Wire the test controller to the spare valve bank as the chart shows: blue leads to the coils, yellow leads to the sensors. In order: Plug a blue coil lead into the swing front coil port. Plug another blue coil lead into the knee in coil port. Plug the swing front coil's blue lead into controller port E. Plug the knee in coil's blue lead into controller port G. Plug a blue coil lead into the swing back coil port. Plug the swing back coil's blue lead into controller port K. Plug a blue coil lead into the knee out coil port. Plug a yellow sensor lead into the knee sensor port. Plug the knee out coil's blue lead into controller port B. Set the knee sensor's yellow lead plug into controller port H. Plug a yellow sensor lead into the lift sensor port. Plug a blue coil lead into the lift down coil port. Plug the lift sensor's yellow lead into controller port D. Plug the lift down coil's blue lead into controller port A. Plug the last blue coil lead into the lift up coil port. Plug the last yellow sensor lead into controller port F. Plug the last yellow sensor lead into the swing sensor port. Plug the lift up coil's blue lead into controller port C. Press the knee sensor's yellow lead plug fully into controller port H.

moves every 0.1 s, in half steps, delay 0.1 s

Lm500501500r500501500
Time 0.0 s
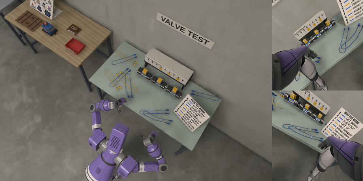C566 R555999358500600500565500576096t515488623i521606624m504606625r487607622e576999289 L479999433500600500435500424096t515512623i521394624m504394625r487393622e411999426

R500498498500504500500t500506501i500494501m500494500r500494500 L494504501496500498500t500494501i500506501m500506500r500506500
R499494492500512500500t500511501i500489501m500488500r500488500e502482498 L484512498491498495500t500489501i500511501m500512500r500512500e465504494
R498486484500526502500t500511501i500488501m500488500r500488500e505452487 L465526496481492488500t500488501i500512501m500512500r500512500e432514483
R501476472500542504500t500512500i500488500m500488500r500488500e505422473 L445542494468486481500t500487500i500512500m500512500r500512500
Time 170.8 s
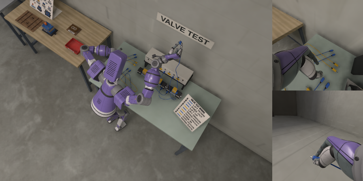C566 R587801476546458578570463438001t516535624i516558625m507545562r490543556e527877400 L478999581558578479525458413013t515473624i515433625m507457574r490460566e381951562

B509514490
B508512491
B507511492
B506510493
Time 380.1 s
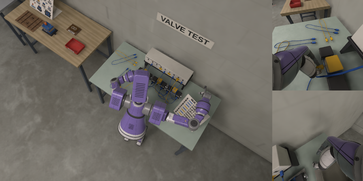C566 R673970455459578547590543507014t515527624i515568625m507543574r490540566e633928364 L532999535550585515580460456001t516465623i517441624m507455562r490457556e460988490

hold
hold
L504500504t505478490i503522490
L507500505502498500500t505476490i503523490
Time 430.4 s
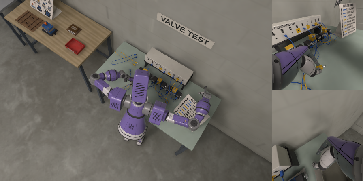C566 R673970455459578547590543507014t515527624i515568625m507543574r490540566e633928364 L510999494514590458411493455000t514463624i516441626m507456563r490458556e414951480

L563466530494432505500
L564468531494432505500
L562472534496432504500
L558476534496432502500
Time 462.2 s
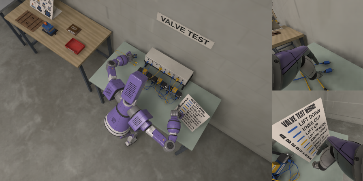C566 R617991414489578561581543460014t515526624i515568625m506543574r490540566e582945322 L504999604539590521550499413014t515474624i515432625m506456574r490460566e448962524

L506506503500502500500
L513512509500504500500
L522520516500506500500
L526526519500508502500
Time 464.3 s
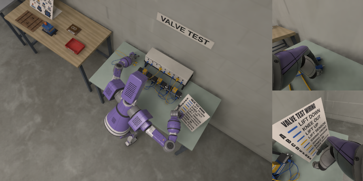C566 R617991414489578561581543460014t515526624i515568625m506543574r490540566e582945322 L513999610540590519542500409004t516467623i516440624m507456573r490460565e466972523

Lt500494499i500504499m500500497r500500497
L500498500i500505498m500500497r500500497
L500490500t500492498i501508498m500500497
L500480500m500500497r500499497
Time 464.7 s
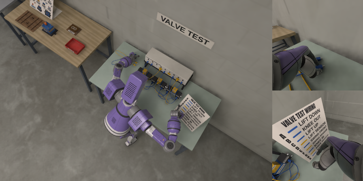C566 R617991414489578561581543460014t515526624i515568625m506543574r490540566e582945322 L513999610540590519542500409002t516465623i516440624m507456569r490459561e466972523

L498470500t501491497m500500497
L496464498t501490497i502510497m500500497r500499497
L494456497t501489497i502511496m500500497
L494454497m500499498r500499498
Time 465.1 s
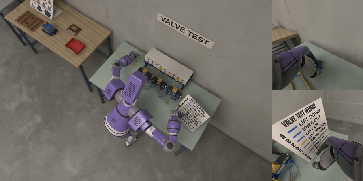C566 R617991414489578561581543460014t515526624i515568625m506543574r490540566e582945322 L513999610540590519542500409001t515465623i516441625m507456565r490458558e462968524

L494460497i501512496m500499498
L496472496498500500500t502488496i502512496r500499499
L500486498t502487496e494486505
Li502513496e500490502
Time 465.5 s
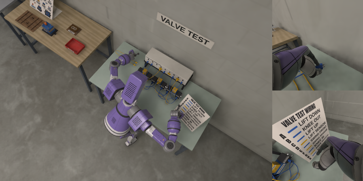C566 R617991414489578561581543460014t515526624i515568625m506543574r490540566e582945322 L511999609540590519542500409002t515465624i516441625m507455563r490457556e456964525

Lt502486495i502513495
Li502514495
Lt502486495
Li502515494
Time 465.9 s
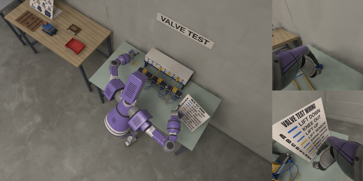C566 R617991414489578561581543460014t515526624i515568625m506543574r490540566e582945322 L512999609540590518542500409001t516465624i516441625m507455563r490457556e456963525

Lt502485495
Li503516494
Lt502484494
L498494498t502483494
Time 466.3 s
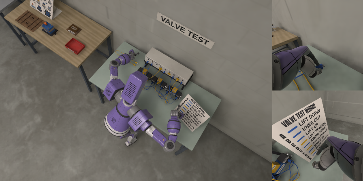C566 R617991414489578561581543460014t515526624i515568625m506543574r490540566e582945322 L512999609540590518542500409001t516465624i516441625m507455563r490457556e456963525

L497480494500500502500i503517493
L492458483498498504500
L484434463495496507500t502482494i502518493
L476418442491494507500t502481493i502519492
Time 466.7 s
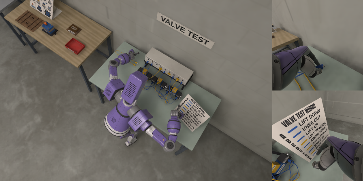C566 R617991415489578561581543460014t515526624i515568625m506543574r490540566e582945322 L511999607538591518543500410001t516465624i517441625m507455563r490457556e453960526

L472416421487490509500t503480492
L472418402485486510500i504520492
L474428388485484508500
L477446382485480506500
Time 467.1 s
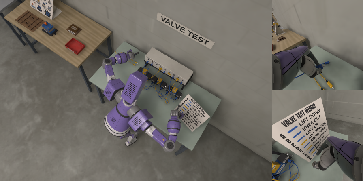C566 R617991414489578561581543460014t515526624i515568625m506543574r490540566e582945322 L505999592532594514549496413001t516464624i517441625m507455563r490457556e439951524

L487466377482474500500
L497492376483470494500i499521491
L509520378487468489500
L519546391490466485500t505482493e517508506
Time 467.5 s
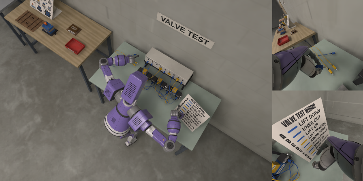C566 R617991414489578561581543460014t515526624i515568625m506543574r490540566e582945322 L503999566531595510563488424000t514463623i519441625m507455563r490457556e432947522

L529572408494464483500e531524511
L533580430498468482500
L529578453501476486500
L525562473503484490500
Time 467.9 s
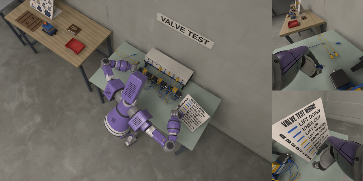C566 R617991414489578561581543460014t515526624i515568625m506543574r490540566e582945322 L508999547539591516578477441001t517464624i516441625m507455563r490457556e437952523

L524556481501488492500e526548497
L519550486501492494500e517554490
L511544493502494498500e511550489
L510534497e509536491
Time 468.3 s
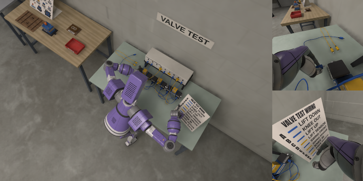C566 R617991414489578561581543460014t515526624i515568625m506543574r490540566e582945322 L513999543543588521581473449001t517464624i516441625m507455563r490457556e443962523

L512528497e511526493
L515518494e512520495
L517510492e514518497
L515504492
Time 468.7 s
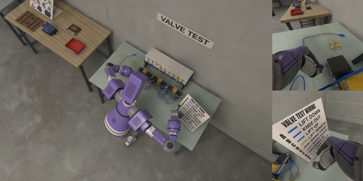C566 R617991414489578561581543460014t515526624i515568625m506543574r490540566e582945322 L516999542543588522582473450001t517464624i516441625m507455563r490457556e445968521

L514500495
L508500497
hold
hold
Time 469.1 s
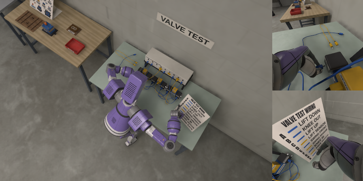C566 R617991414489578561581543460014t515526624i515568625m506543574r490540566e582945322 L518999541543588522582473450001t517464624i516441625m507455563r490457556e448970521

L498500500502504496500
L498500500505508493500
L496498498506508495500
L500498500
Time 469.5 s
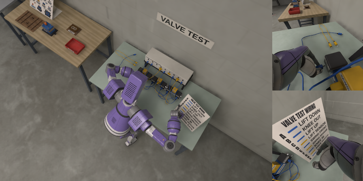C566 R617991414489578561581543460014t515526624i515568625m506543574r490540566e582945322 L518999541545586522580472447001t517464624i516441625m507455563r490457556e446970521

L502500504500502500500
L505500508t501481493
L505500508
L505500506
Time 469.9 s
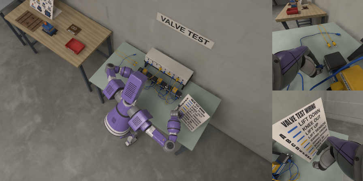C566 R617991414489578561581543460014t515526624i515568625m506543574r490540566e582945322 L519999542546586522579472445001t517464624i516441625m507455563r490457556e446969521

L504500504
L502500504
L502500504
hold
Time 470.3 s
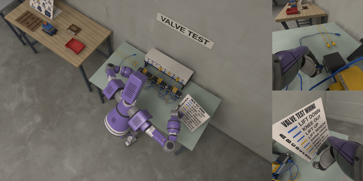C566 R617991414489578561581543460014t515526624i515568625m506543574r490540566e582945322 L519999543546586522579472445001t516464624i516441625m507455563r490457556e446969521

hold
L502498504t502478491i504524489
L505498506502498500500t503475489i505526487
L507498505i505527487
